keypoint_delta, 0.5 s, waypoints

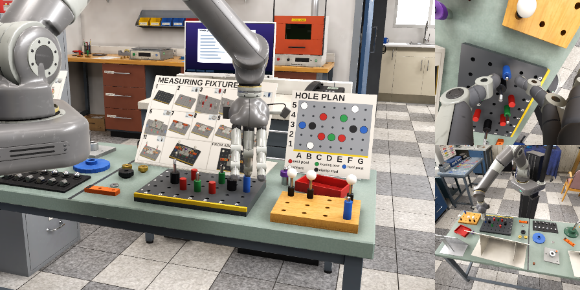R 81 369 1163, 0 100 -4, -6 -4 -100, 24, tips 0 -24 175, 30 120 161, 0 23 178, -30 120 161. Base. Camera 440, 0 26 97, 100 -1 0

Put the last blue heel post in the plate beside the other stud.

R578472438511501505486501501t500500500i500504496m500499500r500504497 B500500500
